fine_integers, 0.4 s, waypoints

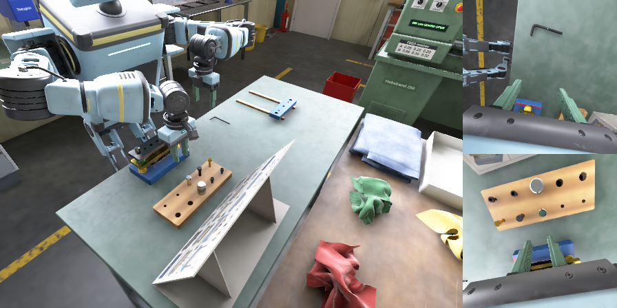R 500 -117 120, -1 0 -100, 5 -100 0, 30. L 373 135 162, 0 -1 -100, 100 5 0, 70. Base. Camera 975 -494 660, -44 60 -67, 78 62 4
49971,-11733,12021,31371,765,-90,2995,37254,13467,16152,21613,22755,-79,6994,0,0,0

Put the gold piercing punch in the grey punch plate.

53897,-2768,10127,31395,777,-7,2995,37283,24160,16364,21636,22793,-46,6994,-1,-1,-1
